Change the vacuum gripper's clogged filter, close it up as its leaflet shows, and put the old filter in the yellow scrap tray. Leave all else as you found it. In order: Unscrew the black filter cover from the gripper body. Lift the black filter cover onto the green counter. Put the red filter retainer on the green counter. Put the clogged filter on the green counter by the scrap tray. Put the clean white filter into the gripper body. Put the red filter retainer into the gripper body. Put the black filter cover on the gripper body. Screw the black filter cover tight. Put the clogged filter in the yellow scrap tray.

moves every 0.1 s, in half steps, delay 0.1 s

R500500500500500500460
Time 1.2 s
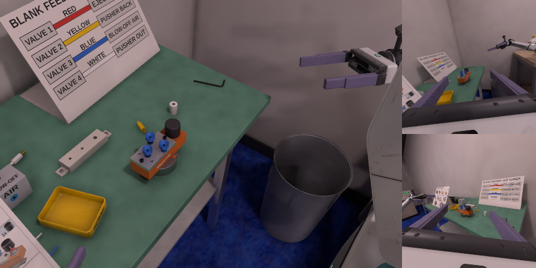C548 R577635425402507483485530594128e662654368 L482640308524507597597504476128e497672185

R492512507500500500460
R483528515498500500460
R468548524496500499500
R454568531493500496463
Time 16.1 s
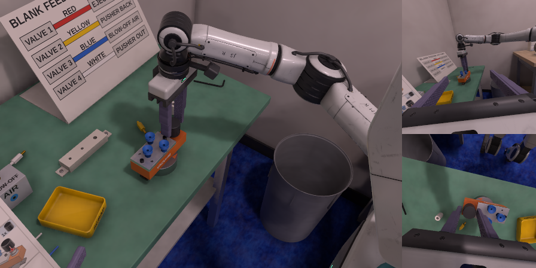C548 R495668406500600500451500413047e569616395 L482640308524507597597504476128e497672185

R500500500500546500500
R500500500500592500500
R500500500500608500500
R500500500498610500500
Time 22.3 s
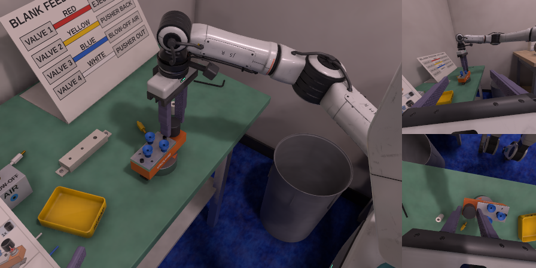C548 R495668406500600500439500421047e568615395 L482640308524507597597504476128e497672185

R500500500500610500500
R500500500500610500500
R500500500500610500500
R500500500500610500500
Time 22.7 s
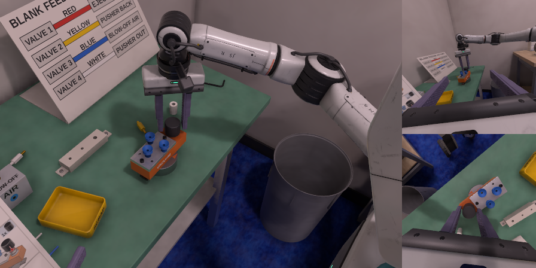C548 R495668406500600500400500491047e568616395 L482640308524507597597504476128e497672185

R500500500500610500500
R500500500500608500500
R500500500500608500500
R500500500500610500500
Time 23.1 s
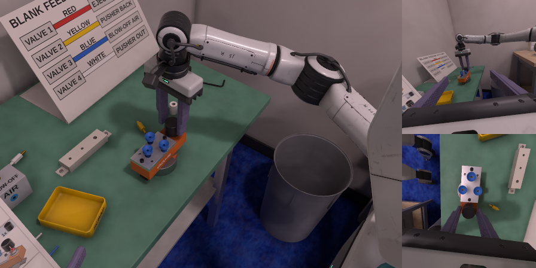C548 R495668406500600500427500568047e568616395 L482640308524507597597504476128e497672185

R500500500500610500500
R500500500500610502500
R502500500500610500500
R502500500500610500500
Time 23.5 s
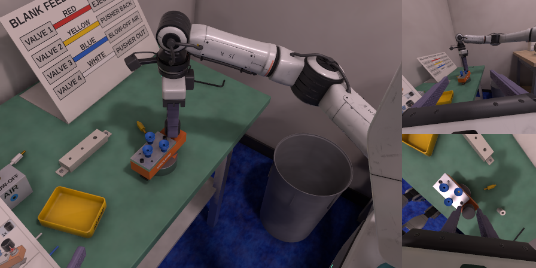C548 R495668406500600500502500600047e568617395 L482640308524507597597504476128e497672185

R498500498500608500500
R500500500500608500500
R500500500500610500500
R500500500500610500500
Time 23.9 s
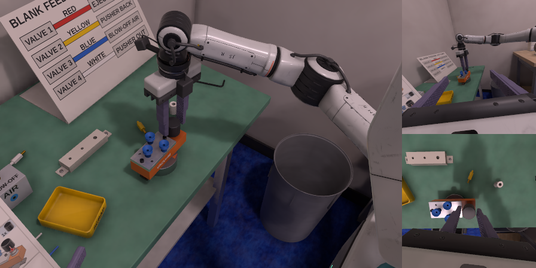C548 R495668406500600500582500558047e568617395 L482640308524507597597504476128e497672185

R500500500500610500500
R500500500500610500500
R500500500500602500500
R500500500500562500500
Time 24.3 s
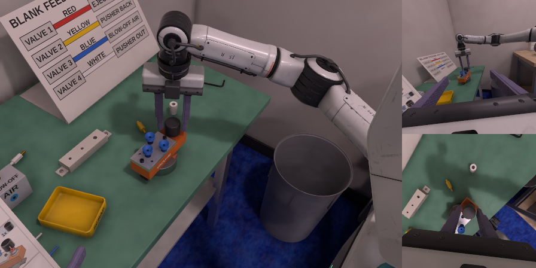C548 R495668406500600500599500488047e568618395 L482640308524507597597504476128e497672185

R500500500500520500500
hold
R500500500500500500485
hold
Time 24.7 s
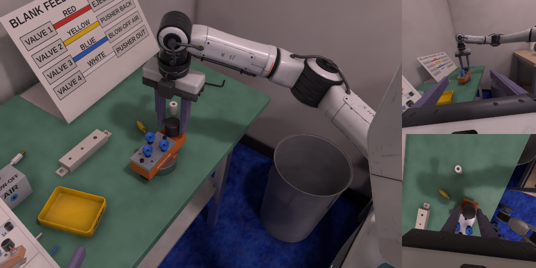C548 R495668406500600500592500461047e568618395 L482640308524507597597504476128e497672185

hold
hold
R500500500500492500500
R500500500500454500493
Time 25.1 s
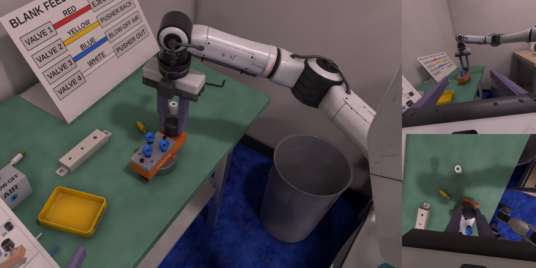C548 R495668406500600500592500461037e568618395 L482640308524507597597504476128e497672185

R500500500500412500504
R500500500500394500500
R500500500500390500500
R500500500500390500500
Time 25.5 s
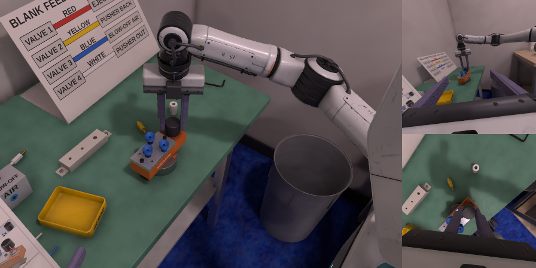C548 R495668406500600500599500515037e568618395 L482640308524507597597504476128e497672185

R500500500500390500500
R500500500500390500500
R500500500500390500500
R500500500500392500500
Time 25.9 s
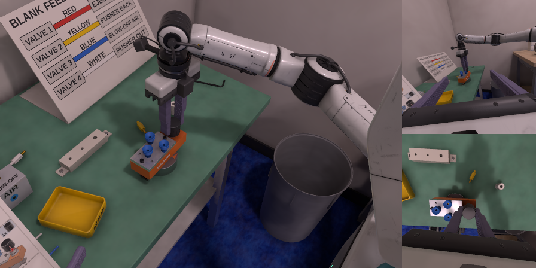C548 R495668405500600500546500589037e568617395 L482640308524507597597504476128e497672185

R500500500502392500500
R502500502502390500500
R502500502500390500500
R502500502500390500500
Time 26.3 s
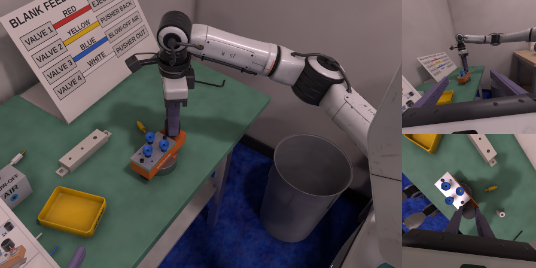C548 R495668405500600500475500597037e568616395 L482640308524507597597504476128e497672185

R500500502502390500500
R500500502500390500500
R500500502500390500500
R500500502502390500500
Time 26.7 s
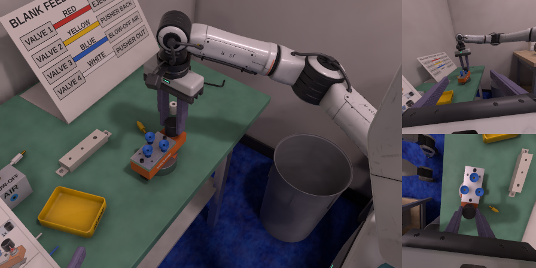C548 R495668405500600499407500536037e568616395 L482640308524507597597504476128e497672185

R500500502502392500500
R500500502500392500500
R500500502500390502500
R500500502500390502500
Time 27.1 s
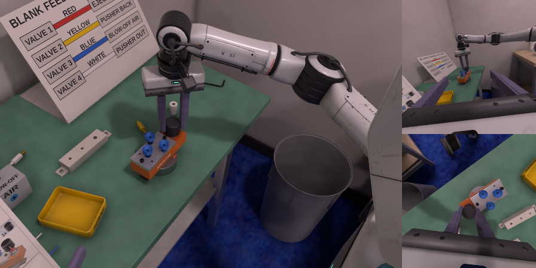C548 R495668405500600500410500456037e568616395 L482640308524507597597504476128e497672185

R500498502500398500500
R500498502500436500500
R500496502502478500500
hold
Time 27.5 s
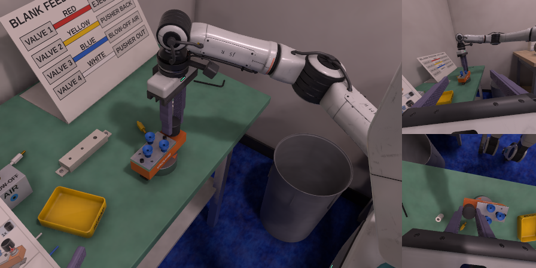C548 R495668405500600499450499414037e568615395 L482640308524507597597504476128e497672185

R500498502
hold
hold
R500496500
R500490500
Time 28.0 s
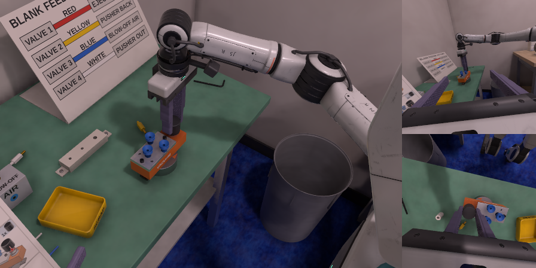C548 R495667406500600500451500413037e568615395 L482640308524507597597504476128e497672185

R498484498
R498480498
R500476500
R502472502500504500500
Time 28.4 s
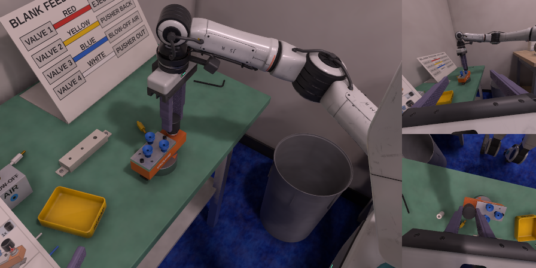C548 R495664405500600500451500413037e568613394 L482640308524507597597504476128e497672185

R506466509500522500500
R514468519500544500500
R522488529500564500500
R527510536498576500500
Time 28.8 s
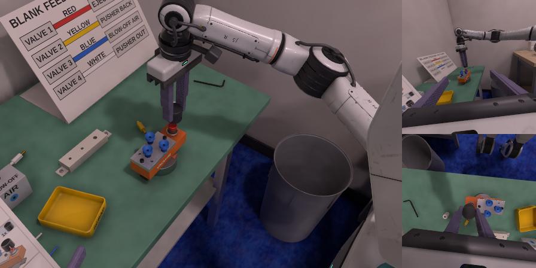C548 R497657408500600500432500427037e569610395 L482640308524507597597504476128e497672185

R527524536498580500500
R524528532500582500500
R521530527502582500500
R519532525500582500500
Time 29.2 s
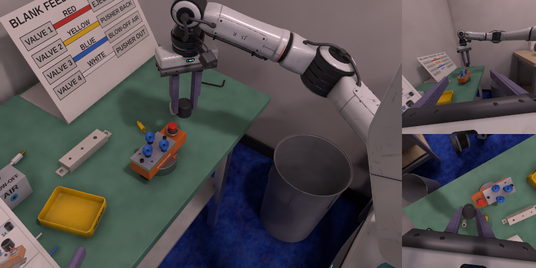C548 R503662416500600500402500480037e574613398 L482640308524507597597504476128e497672185

R520536523500582500500
R518536522500582500500
R518542520500580500500
R517546518500580500500
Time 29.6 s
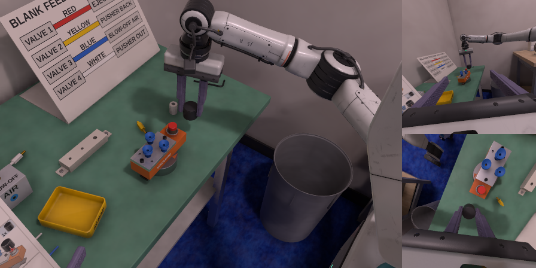C548 R507669420500600500406500534037e577616399 L482640308524507597597504476128e497672185

R512548513500570500500
R508546510500554500500
R503540503500530500500
R502530500
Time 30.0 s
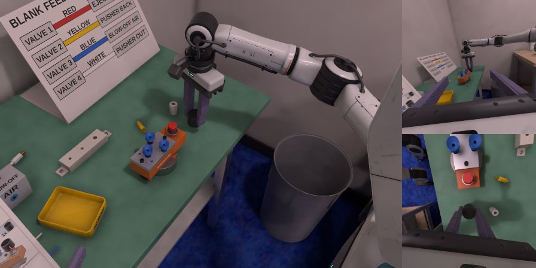C548 R510679424500600500436500577037e580621400 L482640308524507597597504476128e497672185

R500520500502502500500
R500514500
R500508500
R500504500498500500510
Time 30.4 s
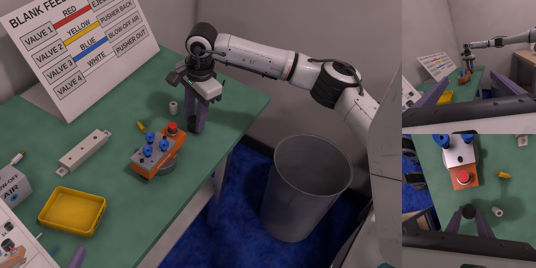C548 R510684424500600500440500580037e581624400 L482640308524507597597504476128e497672185

hold
R500500500500500500500
hold
hold
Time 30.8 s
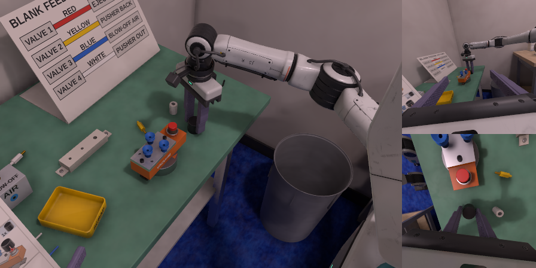C548 R510685424500600500440500580047e581624400 L482640308524507597597504476128e497672185

hold
R500492500
R500484500
R500476500
R500468500500502502484
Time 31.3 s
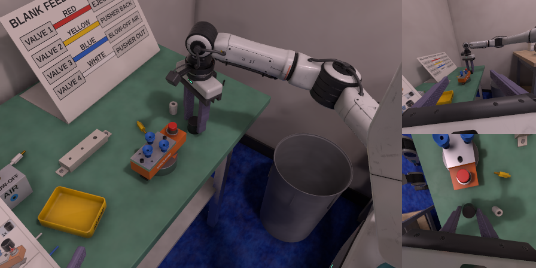C548 R510683424500600500440500580047e581623400 L482640308524507597597504476128e497672185

R495458495501516504500
R488452489504532509500
R481452482505548515500
R476454477504558519500
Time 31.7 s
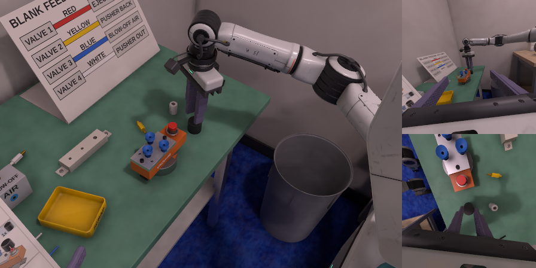C548 R508673422495600503454495589031e584619401 L482640308524507597597504476128e497672185

R475460474503560523500
R475466472501560525500
R475470472499560524500e522492505
R473472472498558526500
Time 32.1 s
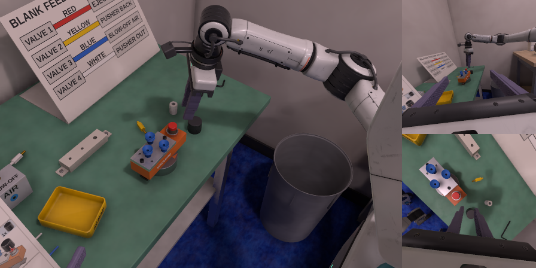C548 R503665416480597510500489599031e589618403 L482640308524507597597504476128e497672185

R472474467498556528500
R471480465496554530500
R472496467495546525500
R479514473496534520500
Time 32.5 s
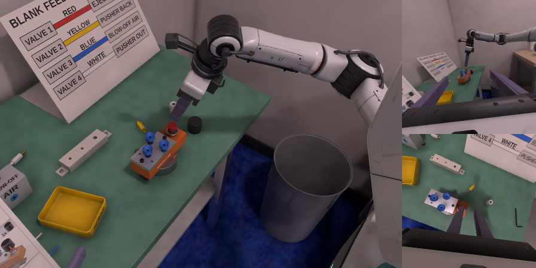C548 R496660409466592520542496591031e591619403 L482640308524507597597504476128e497672185

R489526485497518512500
R497528497
R500524500
R500518500
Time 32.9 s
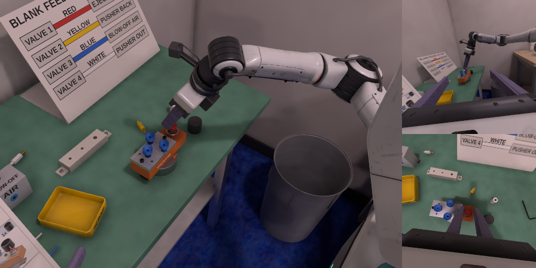C548 R494665406462590523553500585031e592622403 L482640308524507597597504476128e497672185

R500512500
R500506500
R500502500
hold
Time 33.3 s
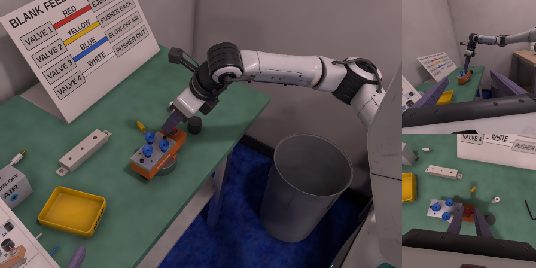C548 R494667406462590523552500585031e592623403 L482640308524507597597504476128e497672185

hold
R500500500500500500487
hold
hold
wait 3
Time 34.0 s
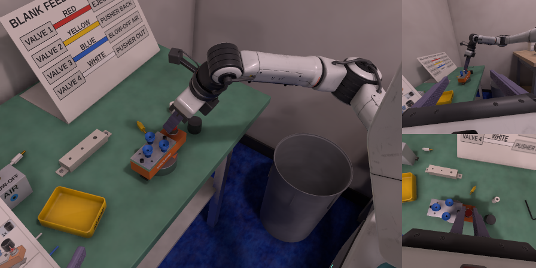C548 R494667406462590523552500585021e592623403 L482640308524507597597504476128e497672185

hold
R500498500500500500495
R500494500
R500486500
R500480502
R493474513500502500500
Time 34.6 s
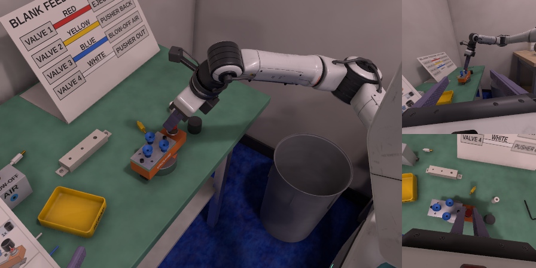C548 R494665407462590523552500585021e592622403 L482640308524507597597504476128e497672185

R484474527
R471498551500504500500
R462530572500508500500
R465560570502512500500
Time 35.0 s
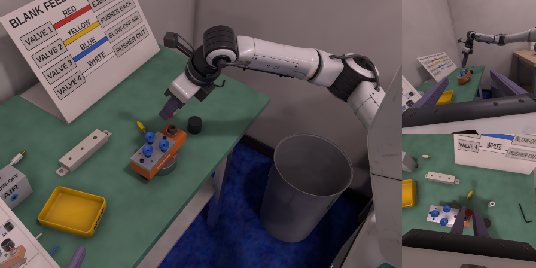C548 R491662413463590523554500584021e588621403 L482640308524507597597504476128e497672185

R473578558502516500500
R484576537502514502500
R493564521502510502500
R498548508
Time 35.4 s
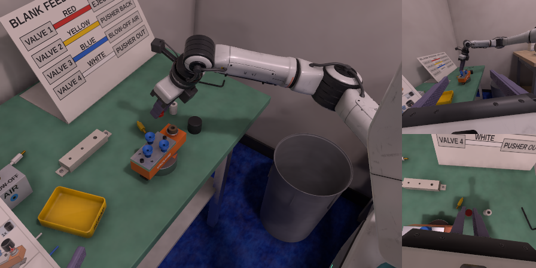C548 R485676425466590527562501579021e582626401 L482640308524507597597504476128e497672185

R500534500
R500522498
R500514500
R500508500
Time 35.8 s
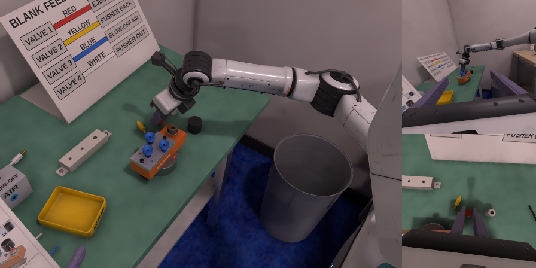C548 R484685426466590528564500577021e582630400 L482640308524507597597504476128e497672185

R500504500500500500510
hold
hold
hold
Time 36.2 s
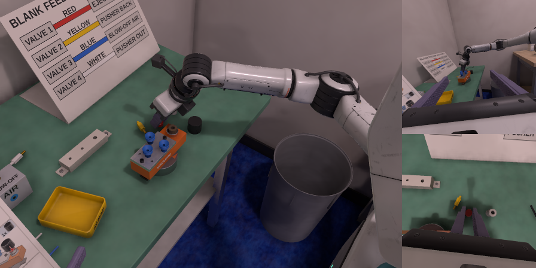C548 R484686426466590528564500577021e582630400 L482640308524507597597504476128e497672185

hold
hold
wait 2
R500496500
R500490500
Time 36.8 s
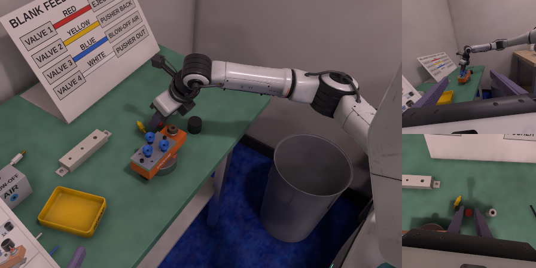C548 R484685426466590528564500577031e582630400 L482640308524507597597504476128e497672185

R500480500
R500474498
R502462492
R506452483
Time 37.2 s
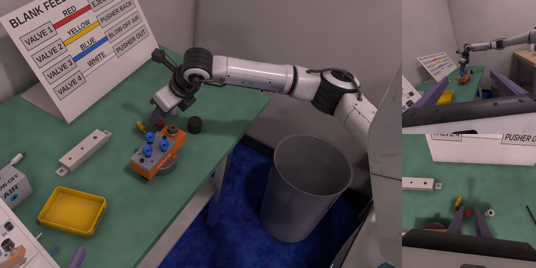C548 R485681426466590528563500577031e582629401 L482640308524507597597504476128e497672185

R513440466
R523434450e515466505 Le500502500
R531436439
R534448436500498498500
